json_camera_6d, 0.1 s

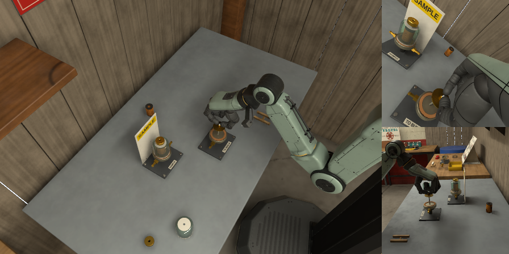R 100 -11 1054, 0 57 82, -86 -42 29, 0, tips 23 42 128, 25 66 131, 8 53 81, -13 50 71. Camera 974, 0 -57 -82
{"arm": {"position": [0.100, -0.011, 1.054], "rotation": [-0.508, 0.705, -0.495, -0.861, -0.418, 0.290], "gripper": 0.000, "thumb": [0.023, 0.042, 0.128], "index": [0.025, 0.066, 0.131], "middle": [0.008, 0.053, 0.081], "ring": [-0.013, 0.050, 0.071]}}

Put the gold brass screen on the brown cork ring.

{"arm": {"position": [0.100, -0.009, 1.058], "rotation": [-0.509, 0.705, -0.495, -0.861, -0.418, 0.290], "gripper": 0.000, "thumb": [0.023, 0.044, 0.128], "index": [0.025, 0.064, 0.129], "middle": [0.008, 0.052, 0.081], "ring": [-0.013, 0.050, 0.071]}}
